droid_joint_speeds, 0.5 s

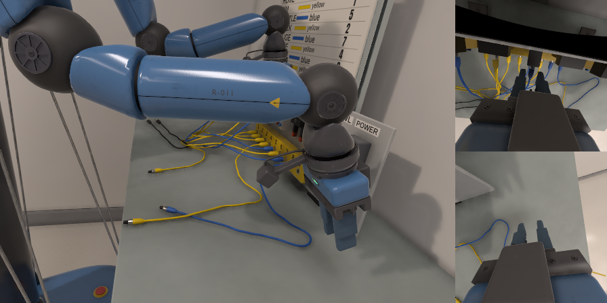R joints 5 20 75 6 -73 -14, 638 -238 105, 37 7 -93, 16 -99 -1, 25. L joints -2 21 91 -3 -102 15, 597 208 195, 18 4 -98, 24 -97 0, 23. Torso joints 789. Base. Camera 430 -582 362, 6 92 -38, 99 -1 12

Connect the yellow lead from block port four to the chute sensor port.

[0.16, 0.09, -0.15, 0.00, 0.06, -0.06, 0.73, -0.12, -0.14, 0.32, 0.04, -0.19, -0.38, 0.75, 0.000, 0.000, 0.000, 0.000]
